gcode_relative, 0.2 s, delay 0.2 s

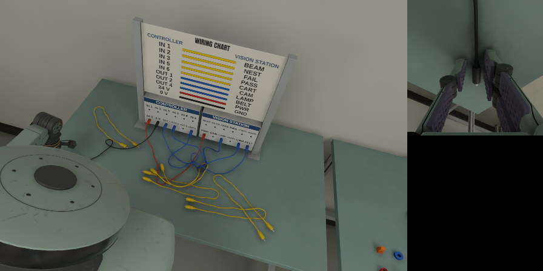R 491 392 22, -11 13 -99, -76 -65 0, 25. Base. Camera -32 -233 1041, 66 8 -75, 24 -96 12

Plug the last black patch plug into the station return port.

G91 G1 X0.0 Y0.0 Z0.0 A0.0 B0.0 C0.0 S0.7
